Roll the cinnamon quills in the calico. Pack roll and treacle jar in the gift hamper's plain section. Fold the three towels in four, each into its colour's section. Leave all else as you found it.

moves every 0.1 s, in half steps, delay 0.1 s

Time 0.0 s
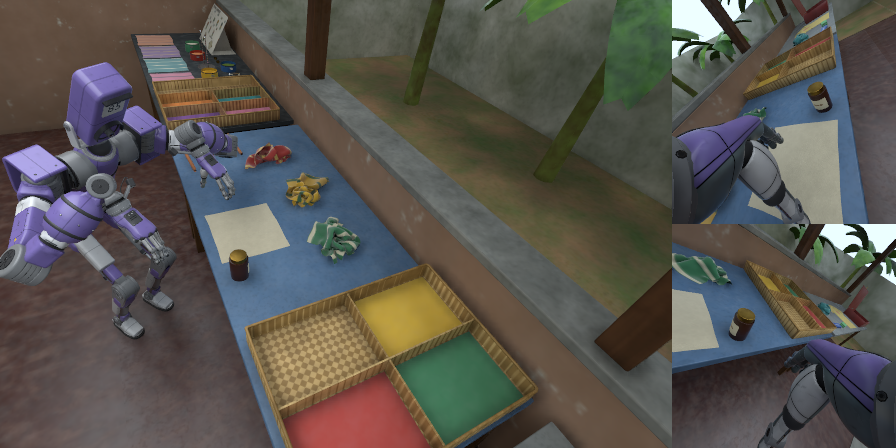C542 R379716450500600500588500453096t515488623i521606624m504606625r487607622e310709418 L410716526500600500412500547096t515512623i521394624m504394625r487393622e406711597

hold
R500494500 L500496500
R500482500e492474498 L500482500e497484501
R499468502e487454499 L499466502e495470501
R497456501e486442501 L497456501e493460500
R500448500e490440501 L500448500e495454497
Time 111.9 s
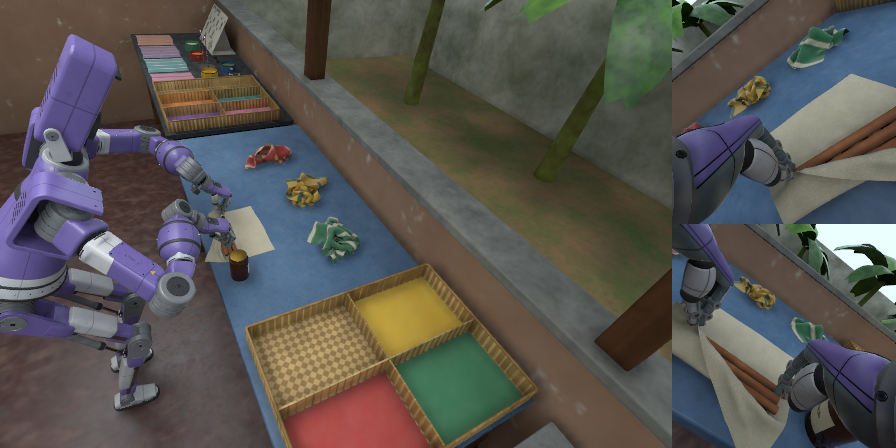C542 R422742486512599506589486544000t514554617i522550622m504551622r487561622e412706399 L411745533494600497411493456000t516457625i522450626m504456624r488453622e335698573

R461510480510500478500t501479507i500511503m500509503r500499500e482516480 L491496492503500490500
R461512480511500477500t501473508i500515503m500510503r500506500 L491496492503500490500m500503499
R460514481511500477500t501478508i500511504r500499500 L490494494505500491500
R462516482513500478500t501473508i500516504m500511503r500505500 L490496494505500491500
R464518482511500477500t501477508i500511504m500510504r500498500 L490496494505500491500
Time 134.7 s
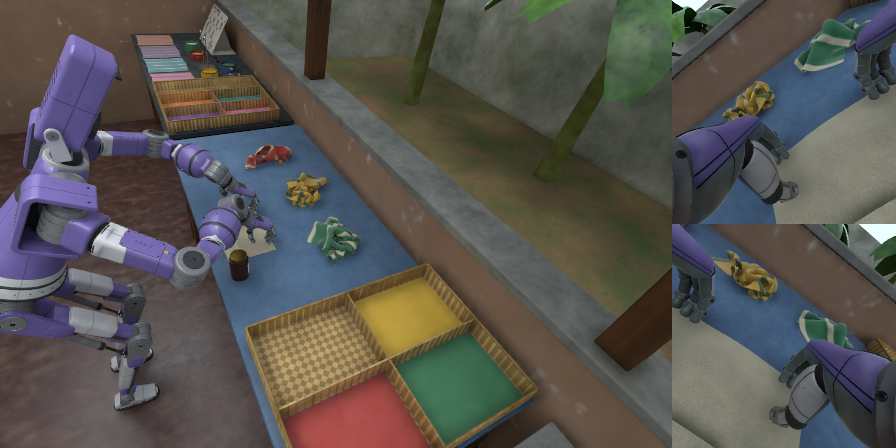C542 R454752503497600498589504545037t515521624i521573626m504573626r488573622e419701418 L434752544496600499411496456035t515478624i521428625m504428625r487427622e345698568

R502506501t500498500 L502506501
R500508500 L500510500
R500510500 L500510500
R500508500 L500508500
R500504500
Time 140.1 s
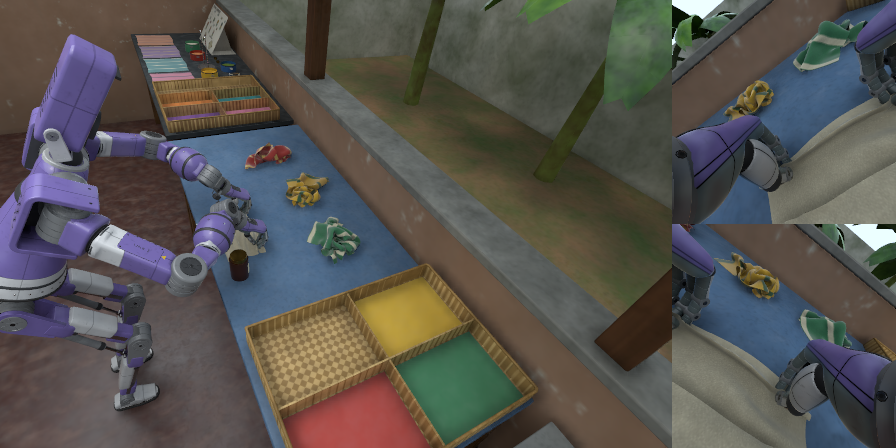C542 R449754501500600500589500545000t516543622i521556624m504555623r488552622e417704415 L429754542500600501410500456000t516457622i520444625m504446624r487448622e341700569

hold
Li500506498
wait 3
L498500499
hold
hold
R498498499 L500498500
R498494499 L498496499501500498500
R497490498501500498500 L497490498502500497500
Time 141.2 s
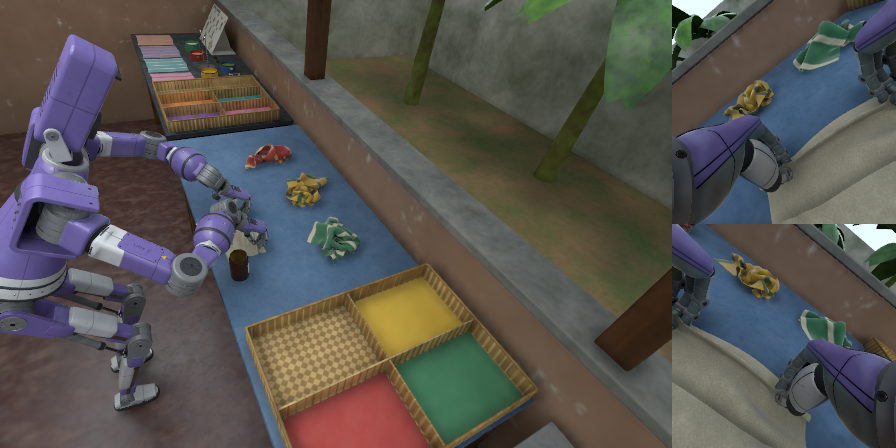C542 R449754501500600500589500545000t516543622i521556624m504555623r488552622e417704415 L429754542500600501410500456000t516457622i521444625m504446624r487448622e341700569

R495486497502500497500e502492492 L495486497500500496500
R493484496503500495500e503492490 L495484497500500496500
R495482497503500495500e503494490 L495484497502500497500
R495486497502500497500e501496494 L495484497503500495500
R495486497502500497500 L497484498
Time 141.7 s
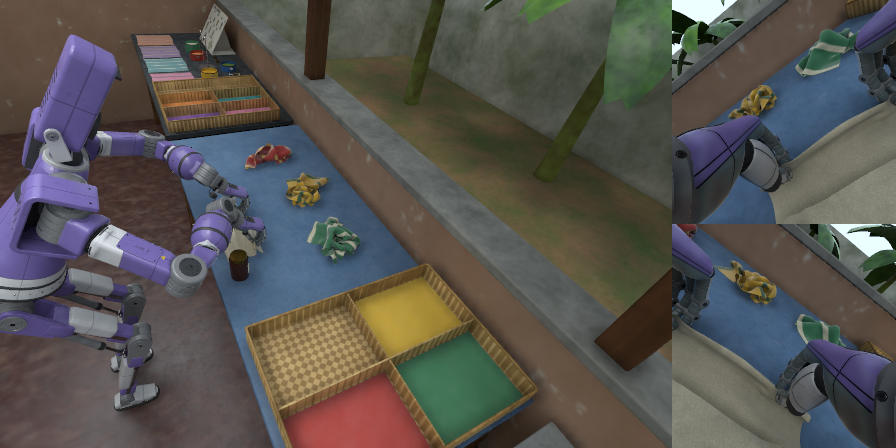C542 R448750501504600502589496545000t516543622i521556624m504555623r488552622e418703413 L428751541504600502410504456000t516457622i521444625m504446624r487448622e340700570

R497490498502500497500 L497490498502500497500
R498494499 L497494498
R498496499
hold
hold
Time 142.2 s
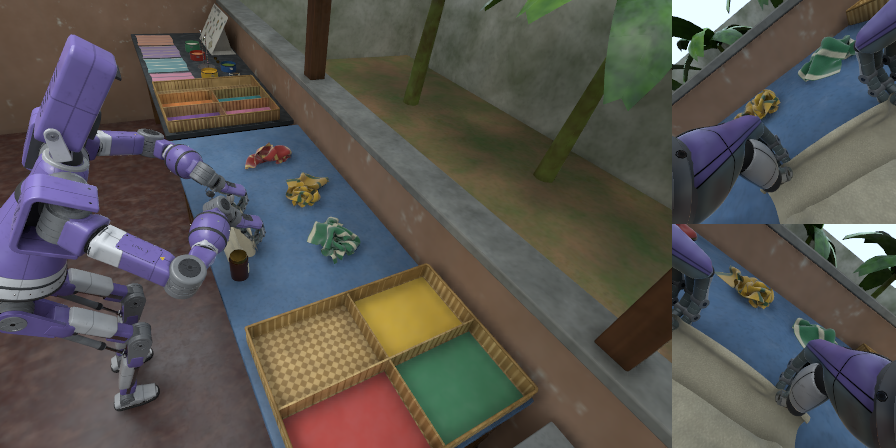C542 R447748500506600503589493545000t516543622i521556624m504555623r488552622e418702411 L427748541506600503411507456000t516457622i521444625m504446624r487448622e339699571

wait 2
R497494498501500498500 L497494498501500498500
R491488495503500495500 L491486495502500497500
R486478492502500492500 L483478493504500493500e489490510
R481474489503502490500 L480472491505500491500
R477472489506502490500 L477472491504500489500
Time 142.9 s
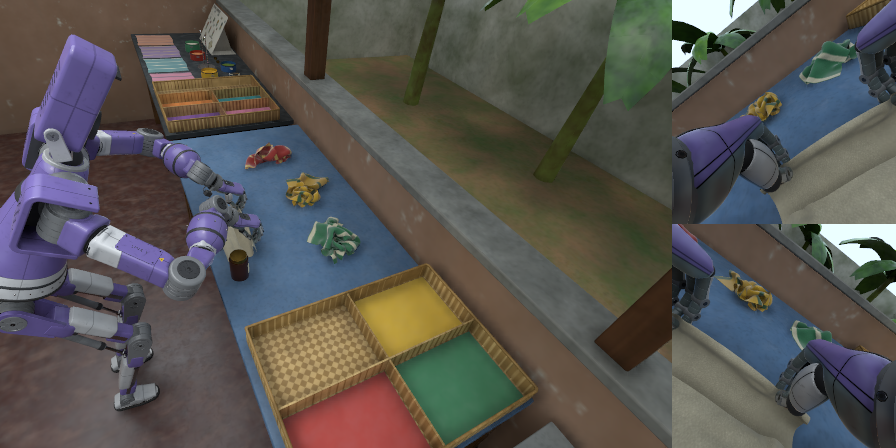C542 R445745499509599505589490545000t516543622i521556624m504555623r488552622e418702410 L426745540509599505411510456000t516457622i521444625m504446624r487448622e338698572

R476476486506500490500 L477476489504500489500
R475480488505498491500 L475482488505500491500
R475484488503500490500 L473486487505500491500
R473488487503500490500 L473488487505500491500
R471490486505500491500 L470490487505500491500
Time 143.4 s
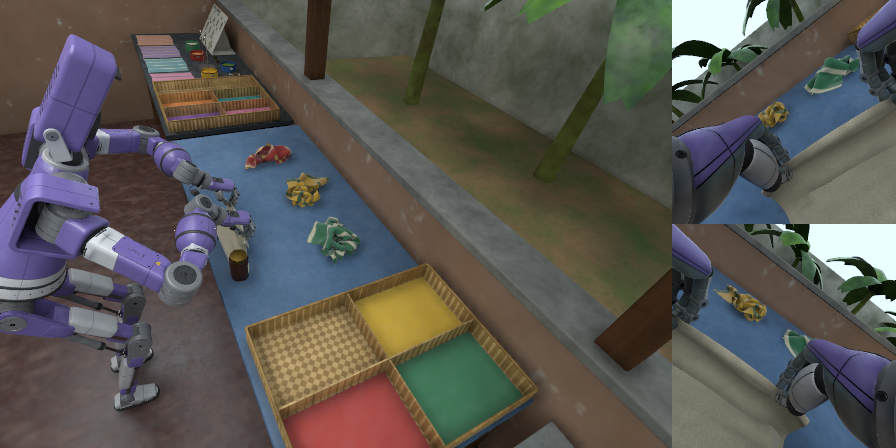C542 R439739496518598510587479544000t516543622i521556624m504555623r488552622e416702405 L419739537519598509412521457000t516457622i521444625m504446624r487448622e333698574

R471494486505500491500 L471492486505500491500
R471498486503500490500e494504487 L471496486504500489500e486504504
R471502486504500489500e494506487 L471500486504500489500
R471504486506500490500e490510485 L471504486506500490500
R471508486506500490500e486516485 L470510485506500490500
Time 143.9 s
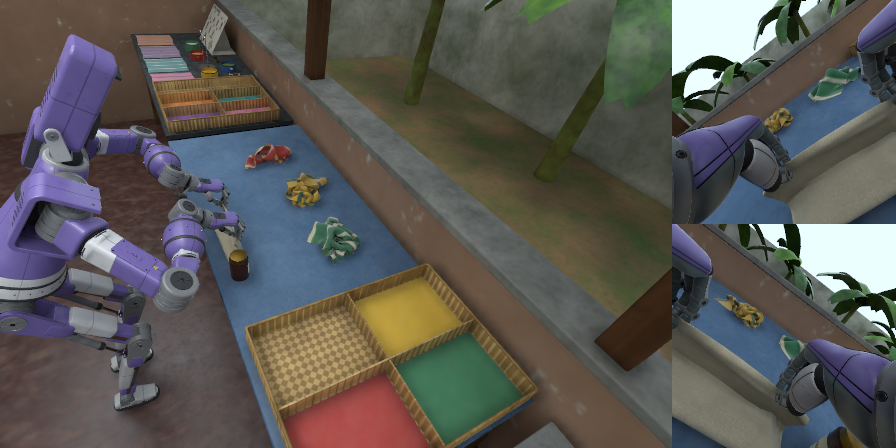C542 R432737493527595514585469543000t516543622i521556624m504555623r488552622e415704401 L412737533528595514415531458000t516457622i521444625m504446624r487448622e329700575

R471512486504500489500e486516487 L470512485506500490500
R473516487504500489500 L473514487506500490500
R477514489506500490500 L477516489506500490500
R478516490506500490500 L478516490504500489500
R478518490504500489500 L480518491503500490500
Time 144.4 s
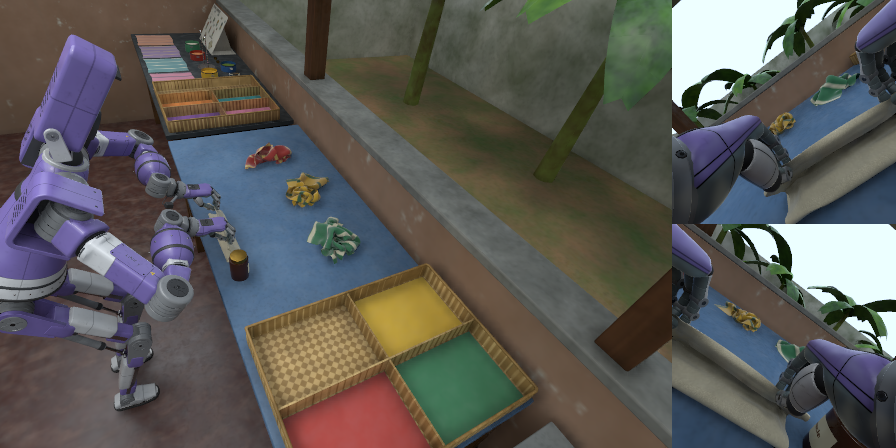C542 R425740489537591519581459541000t516543622i521556624m504555623r488552622e411708397 L405740530537591519418542460000t516457622i521444625m504446624r487448622e325705574

R482518492503500490500 L482518492505500491500
R482520492505500491500 L482522492505500491500
R486520492505500491500 L484520491505500491500
R488518493504500493500 L488518493504500493500
R491514495503500495500 L491514495503500495500
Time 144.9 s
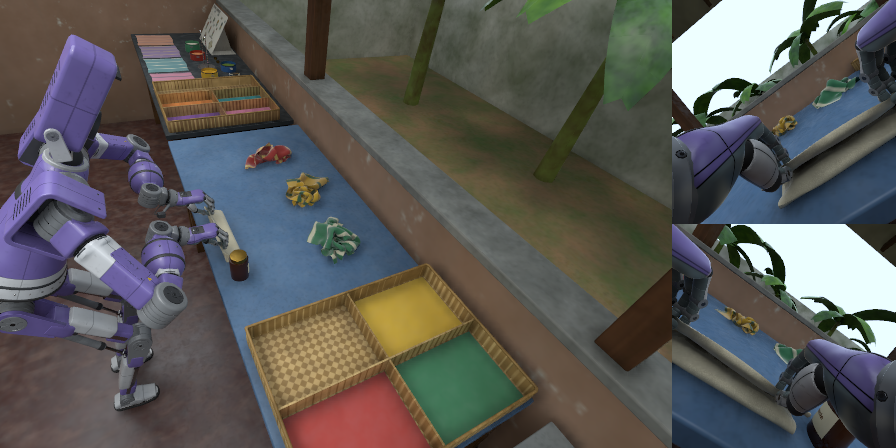C542 R421745487545586523577450539000t516543622i521555624m504555623r488552622e406713395 L400745528545586523423550462000t516457622i521444625m504446624r487448622e320710572

R493510496 L495510497502500497500
R497506498501500498500
hold
hold
hold
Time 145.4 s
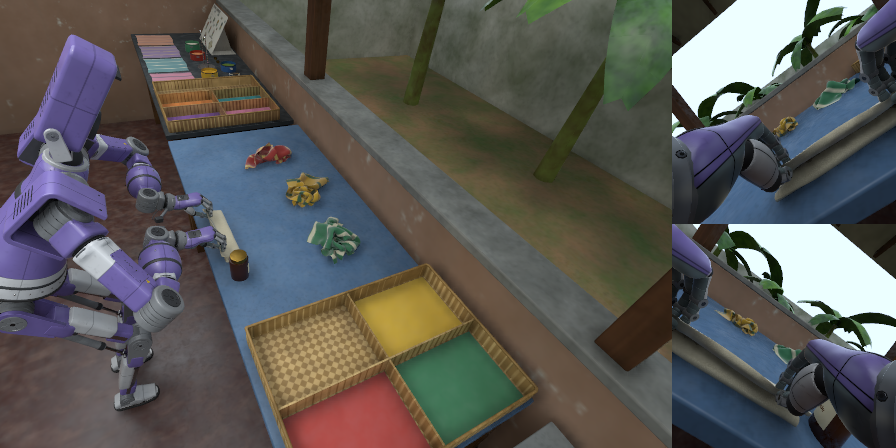C542 R419747486547585524576447538000t516543622i521555624m504555623r488552622e405714394 L399747527547585524424553463000t516457622i521444625m504446624r487448622e319712571

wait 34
R497504498 L496506500
R495510497 L494510499
R493512496e499502502 L492512498
R495512497i499495499e501502503 L495510497t500493498e501500498
R497506498t500503499i499497499m500501501r500502500 L497506498t500497499i500503499m500499500r500498500e503498499
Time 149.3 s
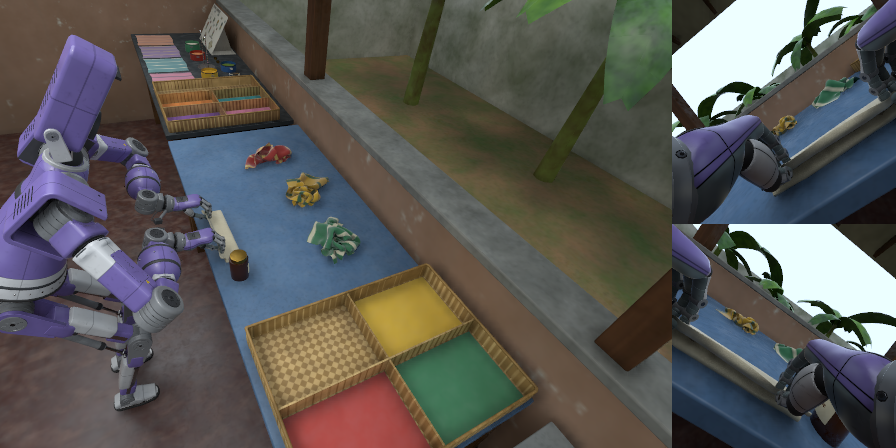C542 R418749486547585524576447538000t516543622i521555624m504555623r488552622e404715394 L398749526547585524424553463000t516457622i521444625m504446624r487448622e318713571

Rt500496501i500501500m500503501r500505500 Lt500504501i500499500m500497501r500495500
Rt500492502i500504501m500505502r500507500 Lt499508502i500497501m500495501r500492500
Rt500491502i500504501m500504501r500506500 Lt499509502i500496501
hold
Rt500496500i500503500m500502500r500503500 Li500498500m500498500r500498500
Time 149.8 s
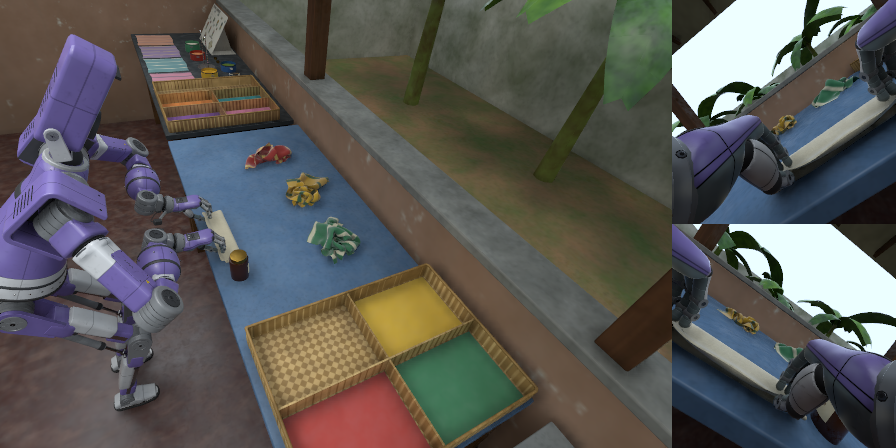C542 R418749485547585524576447538008t515535624i521559625m504559625r488559622e404715394 L398750526547585524424553463008t515465624i521441626m504441625r487440622e319712571

Rt500494500i500506500m500506500r500506500 Lt500506500i500495500m500494500r500494500
R498498499t500498500i500502500m500502500r500502500 L498498499t500502500i500498500m500498500r500498500
Rt500494500i500506500m500506500r500506500 L497498498t500506500i500494500m500494500r500494500
R497498498t500493500i500507500m500507500r500507500 L495498497t500508500i500492500m500493500r500493500
R491498495t500493500 L493498496
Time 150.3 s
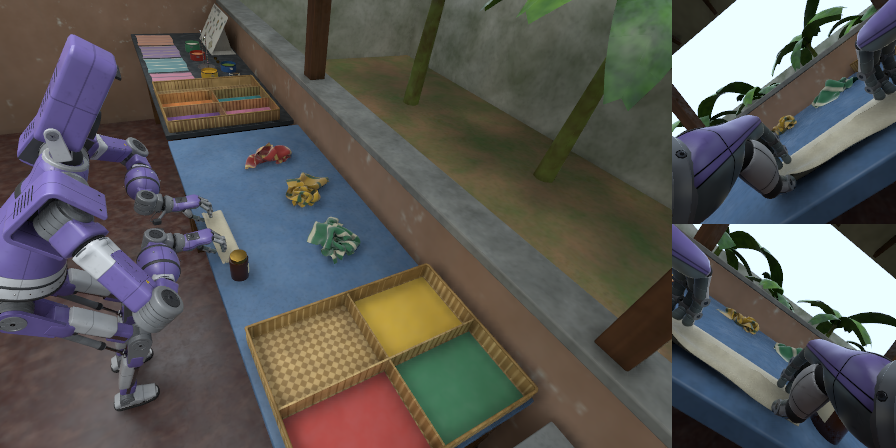C542 R418749485547585524576447538020t515529624i521565625m504565625r488565622e404715394 L397749526547585524424553463020t515471624i521436626m504436625r487435622e319712571

R487498495 L488498493
R482496492 L482496492
R477496489 L477496489
R477494489 L477494489
R480494491 L480494491
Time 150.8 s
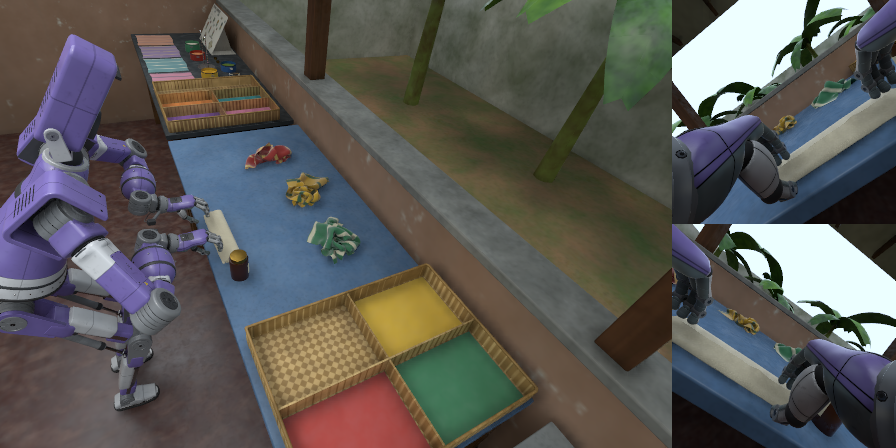C542 R413748483547585524576447538031t515523624i521570625m504570625r488571622e403716392 L393748524547585524424553463032t515477624i521429626m504430625r487429622e317714571

R486490492498500503500 L485488494499500502500
R490484494496500507500 L489484496496500507500e507492504
R493478496494502510500 L493478496494500510500e515486506
R496482500494500510500 L495476497492500514500
R499490502 L499484497
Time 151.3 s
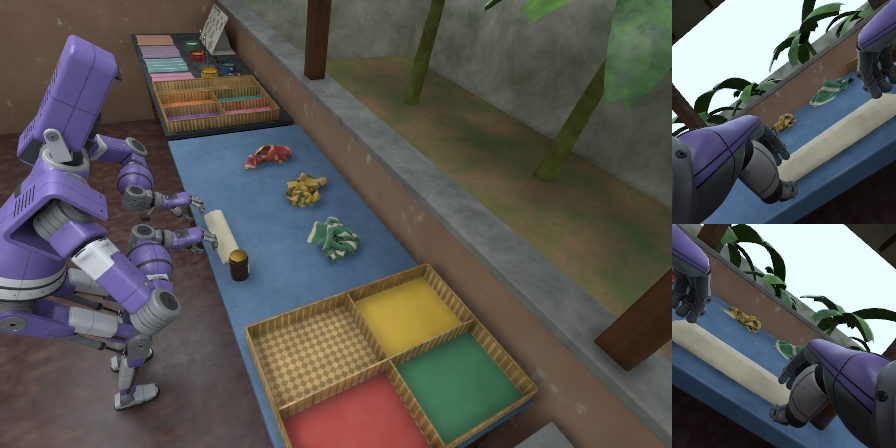C542 R410744481542588521579453540031t515523624i521570625m504570625r488571622e403715393 L389744522541589520421546461032t515477624i521429626m504430625r487429622e318712572

R500496500499500502500
L500500500
R500500500
hold
L500500500
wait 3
R505498512498500503500t500498500i500502500m500502500r500503500e510498518 L507498509500500504500t500502500i500498500m500497500r500497500
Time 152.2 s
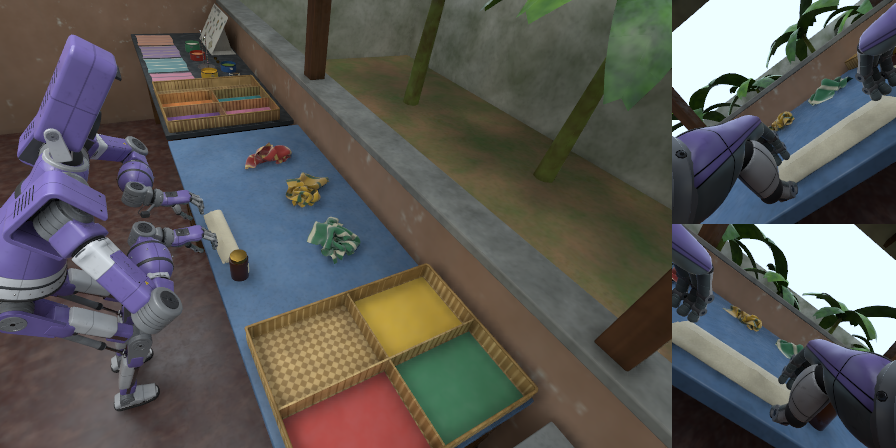C542 R410744481541589521579454540031t515523624i521570625m504570625r488571622e404715393 L389743522540589520420545460032t515477624i521429626m504430625r487429622e318712572

R510498527497500505500t500497500i500503500m500503500e516498532 L516498516498500508500
R519496543495500509500t500495500i500504500m500504500r500504500 L526496527495500509500t500504500i500496500m500495500r500496500
R523494553494500515500t500498500i500502500m500502500r500502500 L532496533494500510500t501502500i500498500m500498500r500499500
R523492548493500517500t500495500i500504500m500504500r500504500 L532496533492500514500t501505500i500496500m500496500r500496500
R522494538490500517500t500497500 L529496526491500516500
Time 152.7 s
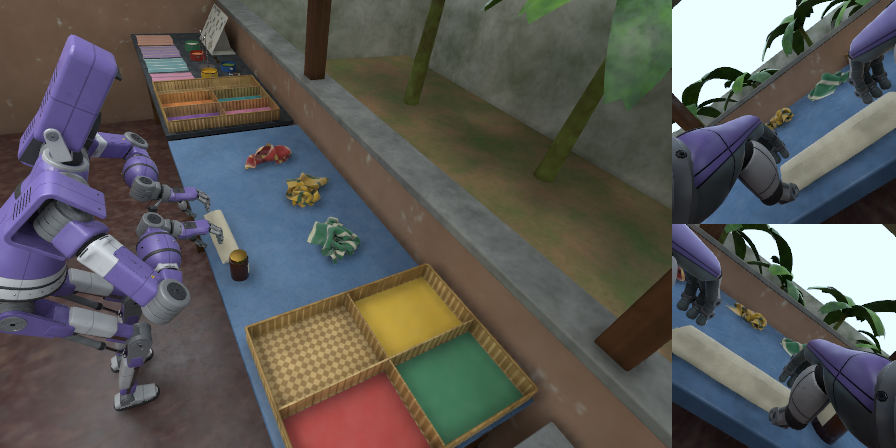C542 R413743491533593517583463541039t515520624i521574625m504574625r488575622e408715404 L395742528533593517417537459039t515480624i521426626m504426625r487426622e319706575

R520494526489500519500m500503500 L522496518492500518500t500503500
R517496515490500522500 L518496513491500520500
R514496508489500523500 L516496509489500523500
R515498506487500527500e517480515 L514498508487500527500e525474505
R515498506486500529500e518478517 L515498506486500529500
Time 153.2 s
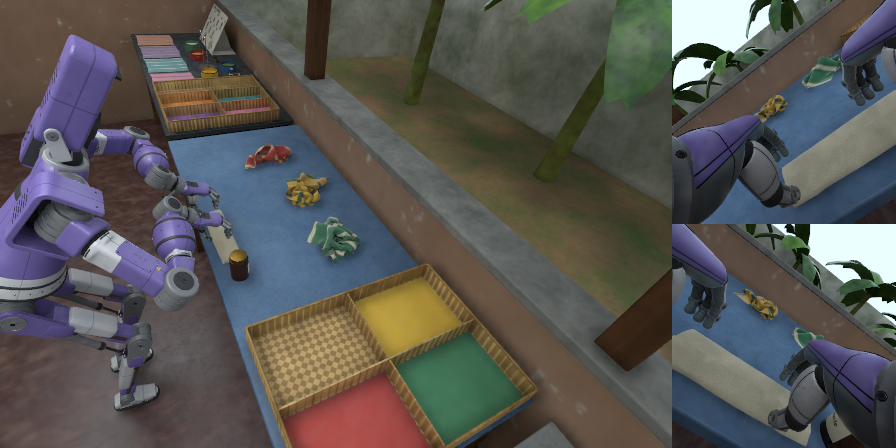C542 R417742495515599507588484544045t515517624i521577625m504577625r488578622e412712410 L399742531515599508412517456045t515483624i521423626m504423625r487422622e324700577

R514498508485500530500e516480521 L515498506485500530500
R512498507485500530500 L511498504485500530500
R511498504487500530500 L510498506485500530500
R510498503489500526500 L510498503487500527500
R507500504490500522500 L507498504490500522500
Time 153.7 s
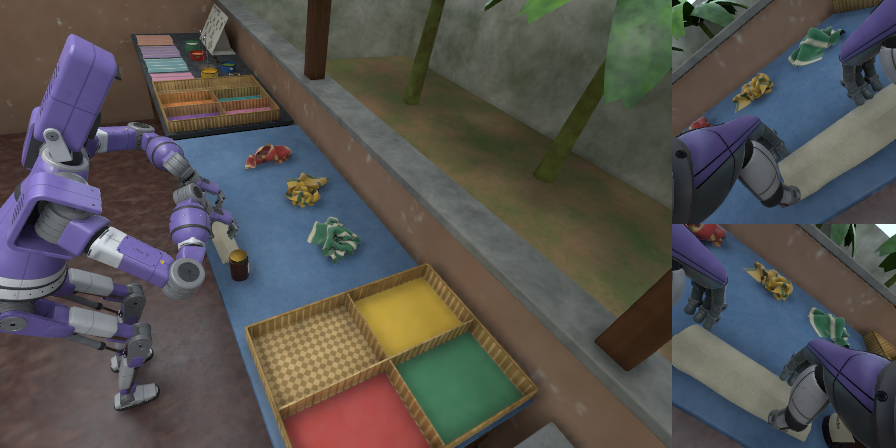C542 R419742496489599495589512545045t515517624i521577625m504577625r488578622e415708415 L401742532490599495411488456045t515483624i521423626m504423625r487422622e329696576

R505500503491500516500 L505500503491500516500
R503500502495500509500 L503502502494500510500
R501504498498500503500 L502504501
R498510499 L498510499
R497518498 L497518498
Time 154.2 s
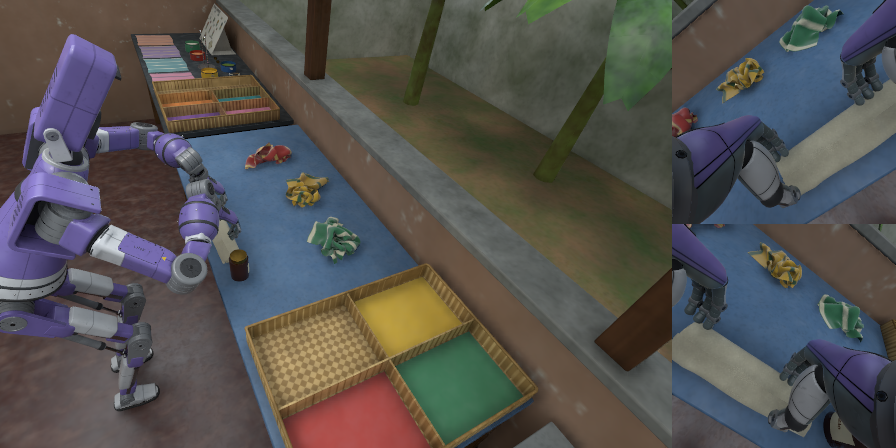C542 R420742497477597488586526543045t515517624i521577625m504577625r488578622e416707418 L402742533477597488414474457045t515483624i521423626m504423625r487422622e333695575

R496520500 L495522497
R497518498 L496520500
R497514498 L496514500
R497508498 L497508498
R497502498 L497502498
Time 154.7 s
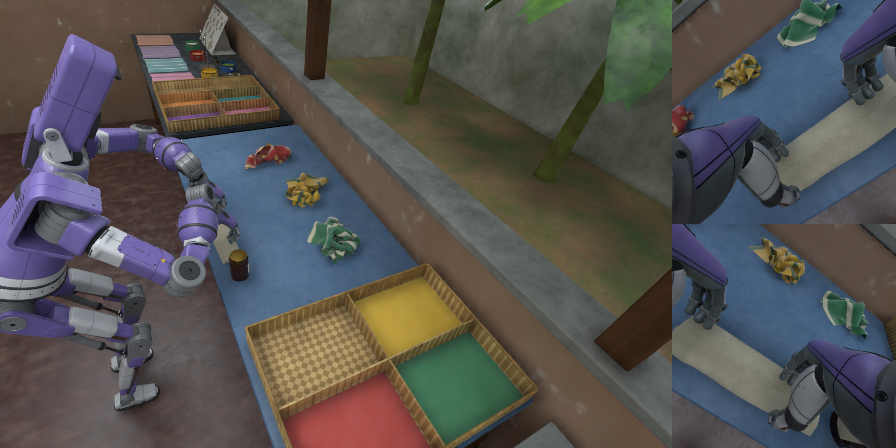C542 R419747496477597488586526543045t515517624i521577625m504577625r488578622e414709417 L401747532477597488413474457045t515483624i521423626m504423625r487422622e331697575

R493500496 L493500496
R491500495 L490500494
R488500493 L488500493
R486500492 L487500495
R485500494 L485500494
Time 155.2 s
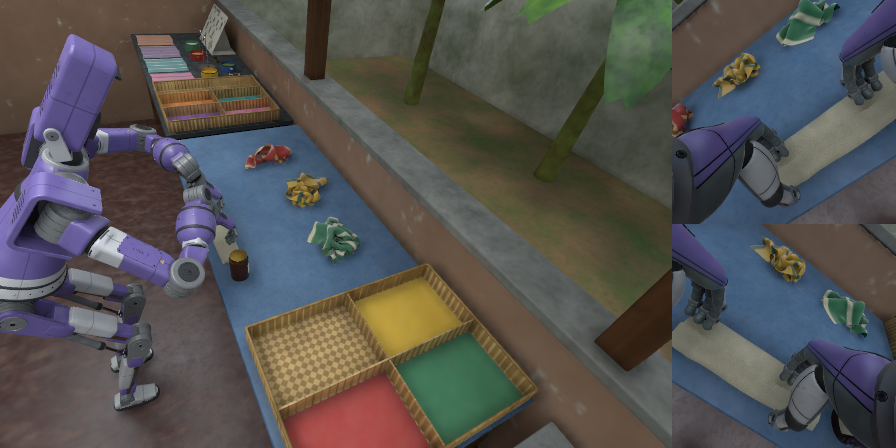C542 R417747495477597489586526543045t515517624i521577625m504577625r488578622e414710416 L399747531477597488413474457045t515483624i521423626m504423625r487422622e331698575

R485500494 L485500494
R487500495 L486500492
R487500495 L488500493
R491500495 L491500495
R495500497 L495500497
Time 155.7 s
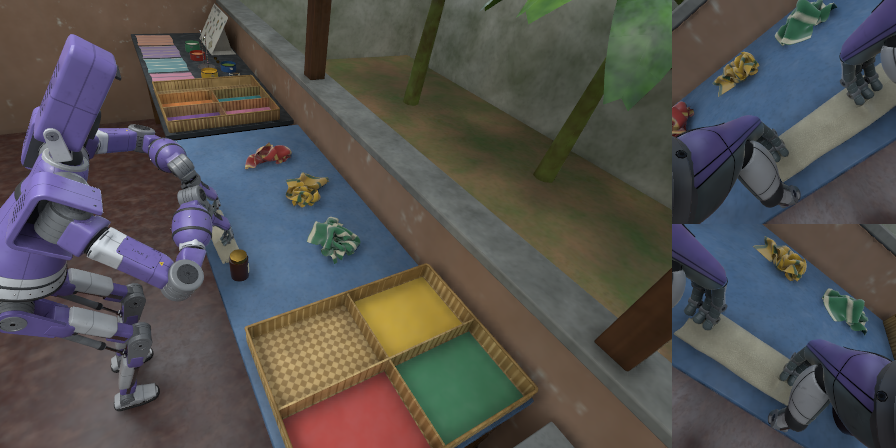C542 R413747493477597489586526543045t515517624i521577625m504577625r488578622e413711415 L395747529477597488413474457045t515483624i521423626m504423625r487422622e329698576

R498500499
hold
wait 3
L500502500
hold
hold
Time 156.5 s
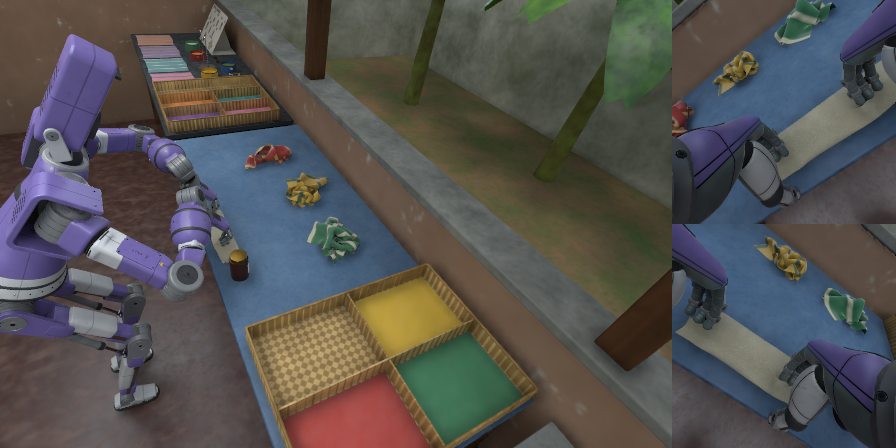C542 R413747493477597488586526543045t515517624i521577625m504577625r488578622e413711415 L395747529477597488413474457045t515483624i521423626m504423625r487422622e329698576

hold
R498500499
R495502497 L497500498
R493504496 L493502496e501494503
R491504495e502498497 L491504495
R491504495 L490504497
R490504497 L489504496
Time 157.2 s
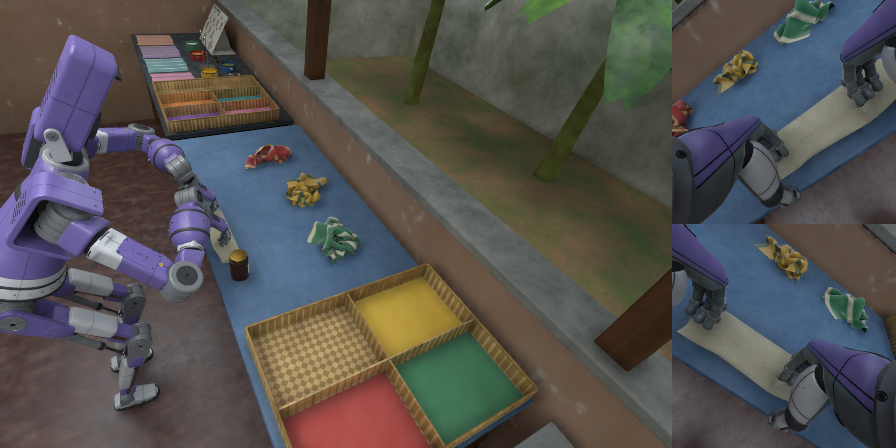C542 R411747492477597489586526543045t515517624i521577625m504577625r488578622e413711414 L394747528477597488413474457045t515483624i521423626m504423625r487422622e329698576

R489506496 L490506497
R491506495 L491506495
R493508496 L491508495
R492508498 L493508496
R492508498 L493508496
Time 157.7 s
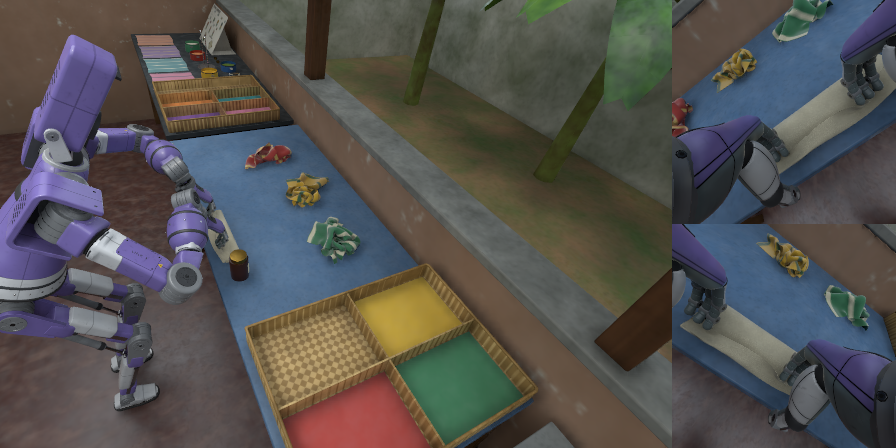C542 R409749491477597489586526543045t515517624i521577625m504577625r488578622e412712413 L391749527477597488413474457045t515483624i521423626m504423625r487422622e327699576

R493508496 L493506496
R491508495 L491506495
R491506495 L490506497
R493506496 L492506498
R493506496 L493506496
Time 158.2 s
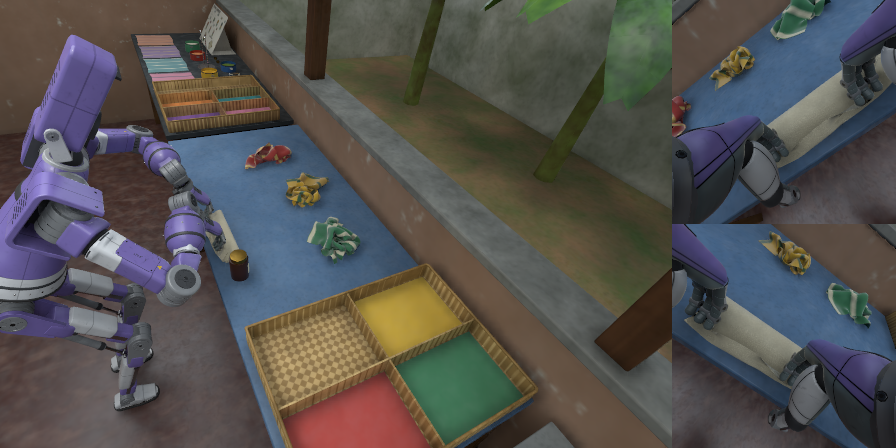C542 R407751490477597489586526543045t515517624i521577625m504577625r488578622e411713412 L389751526477597488413474457045t515483624i521423626m504423625r487422622e326700576

R490504497 L491504495
R490502497 L491502495
R490502497 L490502497
R490502494 L489502496
R490500494 L490500494
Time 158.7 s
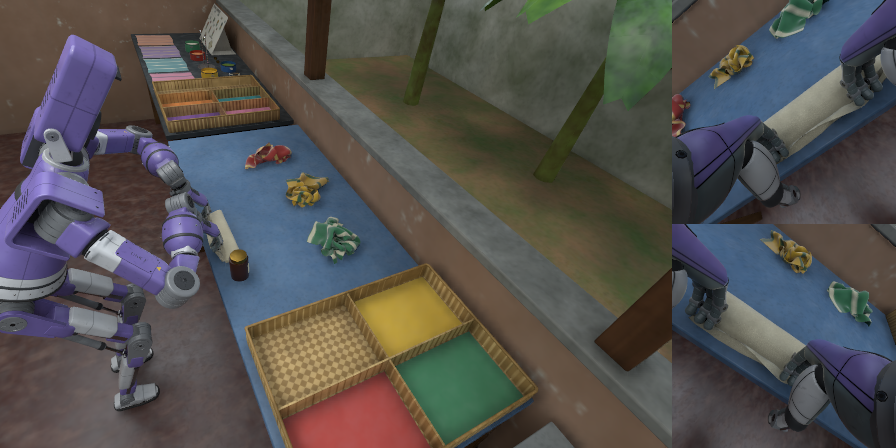C542 R404752489477597489586526543045t515517624i521577625m504577625r488578622e411714411 L387752525477597488413474457045t515483624i521423626m504423625r487422622e325701576

R490500494 L488500493
R488500493 L488500493
R488500493 L489500496
R489502496 L489500496
R489502496 L490502494
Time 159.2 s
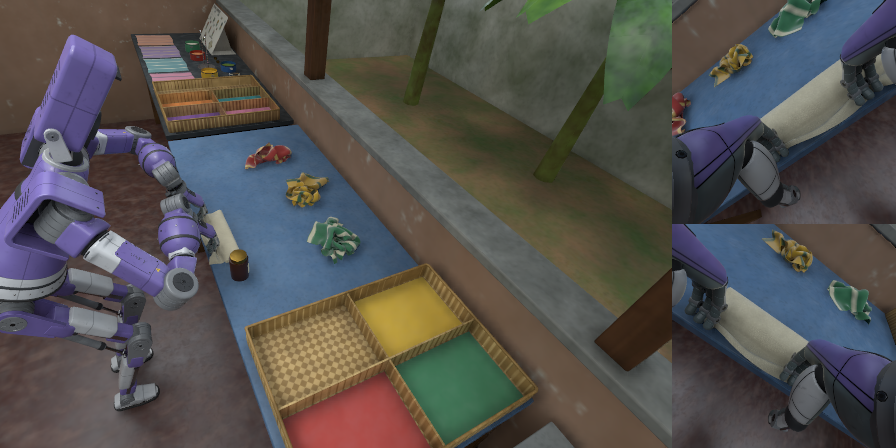C542 R401752487477597489586526543045t515517624i521577625m504577625r488578622e410715410 L383752523477597488413474457045t515483624i521423626m504423625r487422622e323701576

R490500497 L491502495
R493498496 L493498496
R493494496 L495492497
R495486497 L495486497
R497478498 L495480497
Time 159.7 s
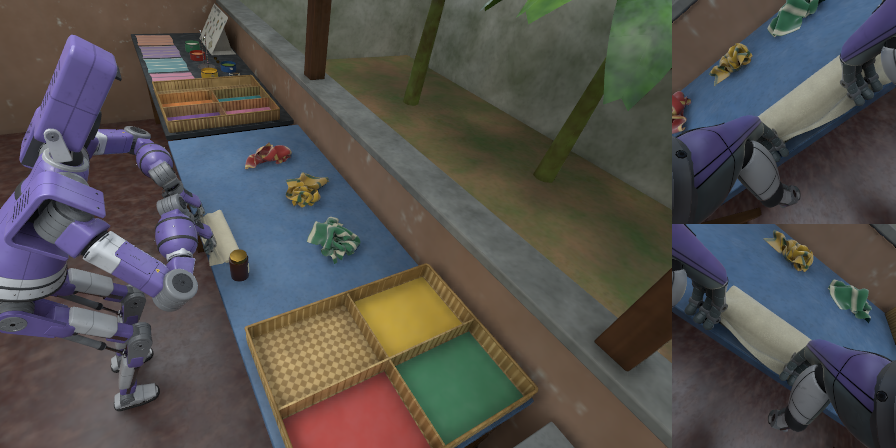C542 R399752486477597489586526543045t515517624i521577625m504577625r488578622e410715410 L381751522477597488413474457045t515483624i521423626m504423625r487422622e323702576

R497474498e510486506 L497476498
R497476498e513482505 L497476498
R498482499e513482505 L497480501
R500490500
L500496500
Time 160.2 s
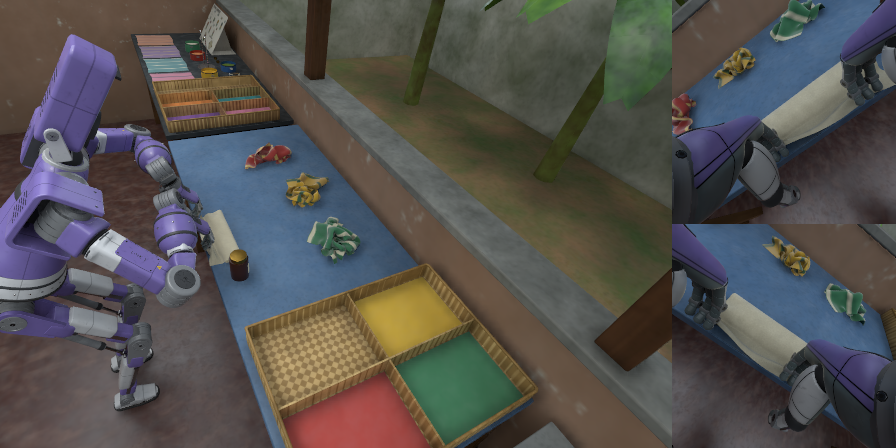C542 R398746486477597489586525543045t515517624i521577625m504577625r488578622e412712411 L380746522477597488413474457045t515483624i521423626m504423625r487422622e324699577

hold
R500500500
Rt500497500i500502500m500502500r500502500 Lt500502500i500498500m500498500r500498500
R505498499501500498500t500496500i500504500m500504500r500504500 L505498499501500498500t500504500i500496500m500496500r500496500
R514496496503500495500t500498500i500502500m500502500r500502500 L513496498503500495500t500502500i500498500m500498500r500498500
R522492494505500491500t500494500i500506500m500506500r500506500 L521494496505500491500t500506500i500494500m500494500r500494500
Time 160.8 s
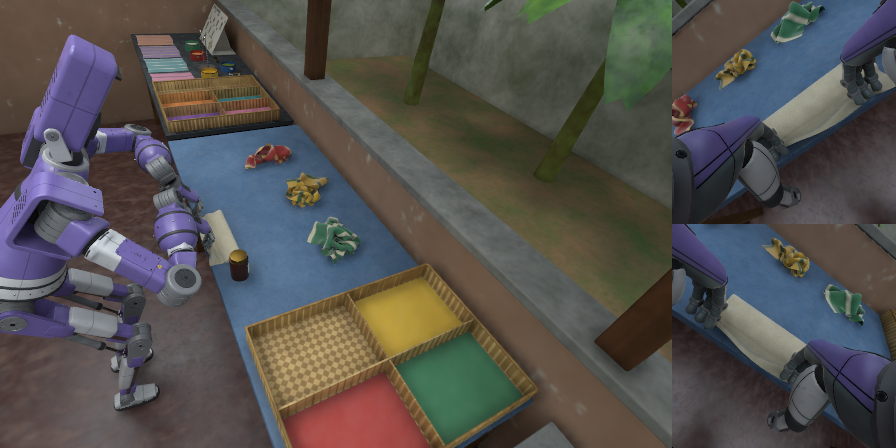C542 R399745486478597489587525543050t515514624i521580625m504580625r488580622e412712411 L381745522478597489413475457050t515486624i521421626m504420625r487420622e324699577

R529490494505500487500t500498500i500502500m500502500r500502500 L526492495507500488500t500502500i500498500m500498500r500498500
R534488494506500485500t500493500i500507500m500507500r500507500 L532490498507500483500t500507500i500493500m500493500r500493500
R533490496509500484500t500498500i500502500m500501500r500502500 L532488498507500483500t500502500i500498500m500498500r500498500e519496495
R529492498509500484500t500493500i500507500m500506500r500507500 L529490498507500483500t500507500i500493500m500493500r500493500
R522496499506500485500t501493500i500507500m500507500r500507500 L524494502506500485500t500507500i500493500m500493500r500493500
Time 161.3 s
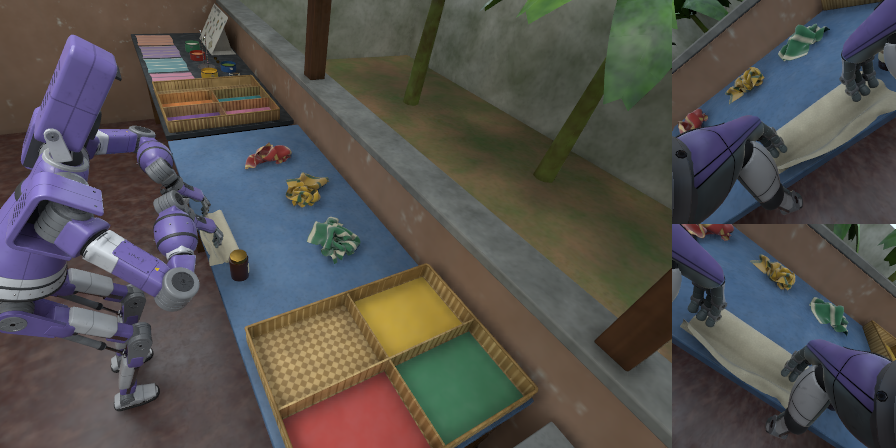C542 R407743485490599495589511545061t514509624i521586626m504585625r488586622e413709406 L389742521490599495411489456062t515491624i521415626m504414625r487414622e329700575

R517500503506500485500 L519502504506500485500t500507500
R513506505507500488500 L513508505507500488500
R510512503507500488500t500498500 L510514503507500488500
R508516502507500488500 L509516505507498488500
R505518503505500491500 L505518503503500490500
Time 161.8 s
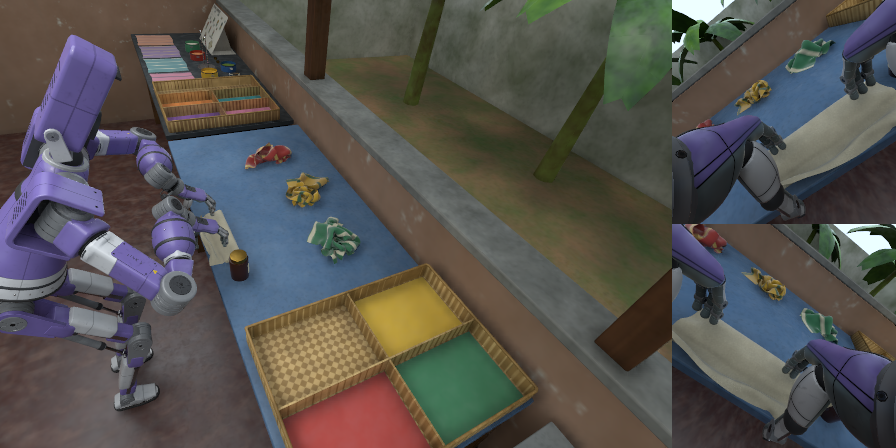C542 R412744485502600501589497545076t515501624i521592626m504592625r487593622e412709403 L394744522502600501410503456076t515499624i521408626m504408625r487407622e329701574

R505518503501500494500 L503518502501500494500
R503518502 L502516501502500497500
R502516501501500498500 L500514500
R500516500e498500496 L500514500
R500514500 L500514500
